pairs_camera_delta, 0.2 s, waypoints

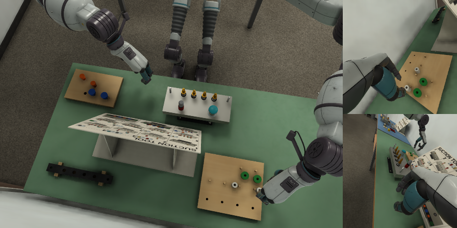R -128 -168 1003, 3 36 93, 73 63 -26, 32, tips 21 32 153, 34 84 155, 9 85 154. L 322 253 817, 3 35 94, 72 -66 23, 16, tips 21 -32 153, 23 -84 155, 8 -54 93. Base. Camera 1772, -3 -36 -93

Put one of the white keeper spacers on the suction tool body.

R: position x=+0 y=+0 z=+0 grip=+1 thumb thumb_x=+0 thumb_y=+0 thumb_z=+0 index index_x=+0 index_y=+0 index_z=+0 | L: position x=+1 y=+12 z=+20 rotation rx=-0.4 ry=+0.0 rz=-0.2 grip=+1 thumb thumb_x=+0 thumb_y=+0 thumb_z=+0 index index_x=+0 index_y=+0 index_z=+0 middle middle_x=+0 middle_y=+0 middle_z=+0
